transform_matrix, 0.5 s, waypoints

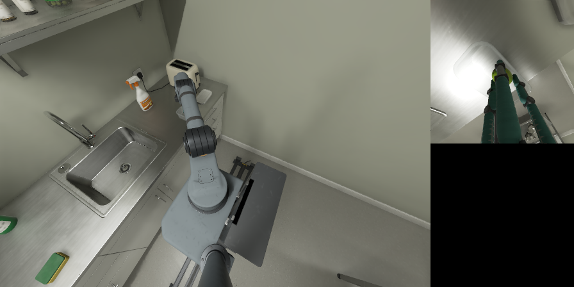R 514 -483 30, 0 0 -100, 0 -100 0, 48. Base. Camera -27 108 847, 25 -47 -84, -88 -47 0
matrix: 1.000 -0.003 -0.003 0.514 -0.003 -1.000 -0.003 -0.483 -0.003 0.003 -1.000 0.030; gripper: 0.048
base: 0.000 0.000 0.000

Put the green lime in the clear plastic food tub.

matrix: 1.000 -0.003 0.004 0.515 -0.003 -1.000 0.002 -0.482 0.004 -0.002 -1.000 0.031; gripper: 0.063
